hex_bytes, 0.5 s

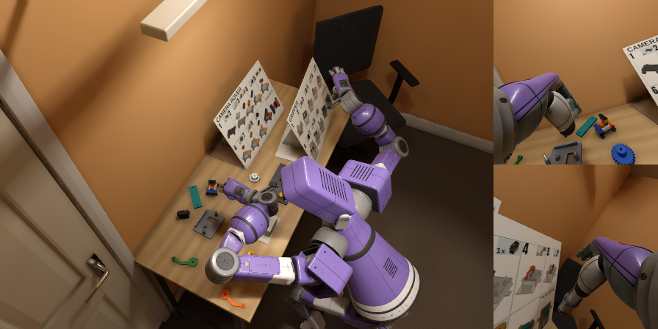R 365 1256 1330, -7 77 64, -8 -64 76, 96, tips 15 -12 123, 21 106 124, 4 106 125, -13 107 122. L -98 1321 830, -39 79 47, 80 55 -26, 0, tips 22 -44 81, 18 -47 124, 6 -44 74, -10 -41 66. Base. Camera 1495, -1 82 58, 100 2 0

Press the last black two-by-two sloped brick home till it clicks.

8008008008008008000008008008008008008008008008008008008007ED81580780E7F7807FFF7F38018B27EA72C8288027EB88D80080D841800800800
